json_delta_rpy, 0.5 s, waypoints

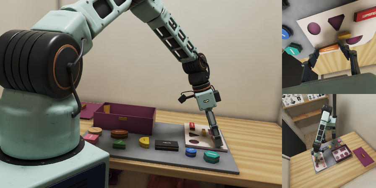R 671 -64 48, 21 -33 -92, 84 54 0, 86. Camera -179 -395 397, 75 62 -24, 65 -76 7

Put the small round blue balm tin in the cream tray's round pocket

{"arm": {"position": {"x": -17.8, "y": 3.1, "z": 29.1}, "rotation": {"roll": 0.4, "pitch": 0.2, "yaw": 1.8}}}
